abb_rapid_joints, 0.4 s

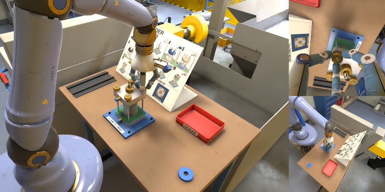R joints 14 13 19 107 -5 61 -152, 465 22 167, 0 0 -100, -94 35 0, 26, tips 0 -20 144, 18 11 145, -19 9 146. Torso joints 514. Base. Camera 1 -407 646, 57 52 -64, 69 -72 3
MoveAbsJ [13.5,12.8,19.1,107.2,-4.9,61.0,-151.9], vmax, fine, tool0;
g_MoveTo 25.7;
Set_thumb [0.0,-19.9,144.5];
Set_index [18.1,10.5,145.4];
Set_middle [-19.4,9.4,145.6];
Set_torso [513.7];
Set_base [0.0,0.0,0.0];

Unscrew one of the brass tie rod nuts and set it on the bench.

MoveAbsJ [12.2,12.6,17.5,107.1,-4.4,61.2,-139.8], vmax, fine, tool0;
g_MoveTo 33.2;
Set_thumb [0.0,-24.0,145.9];
Set_index [21.7,11.8,146.0];
Set_middle [-22.2,12.4,146.8];
Set_base [0.1,0.0,0.0];
